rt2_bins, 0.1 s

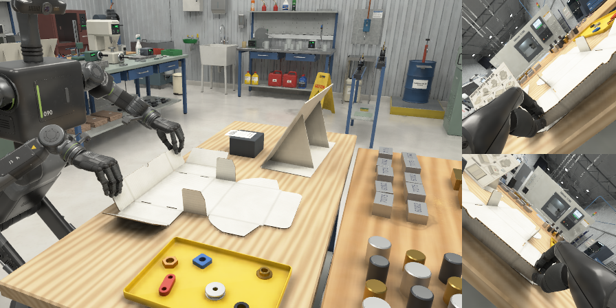R 453 -175 62, 38 1 -92, 91 15 38, 0, tips 15 39 124, 21 52 125, 4 52 125, -13 49 122, -28 50 110. L 440 181 61, 38 2 -92, -92 8 -38, 0, tips 15 -39 125, 22 -52 126, 4 -53 125, -13 -48 122, -28 -50 109. Base. Camera 1115 -910 538, -36 86 -36, 92 38 1

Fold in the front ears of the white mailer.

0 131 128 129 122 130 141 255 128 128 128 128 126 128 128 128 128 128 127 128 128 127 127 131 127 129 134 129 114 254 127 129 129 128 128 128 128 128 128 128 128 128 128 128 128 128 128 128
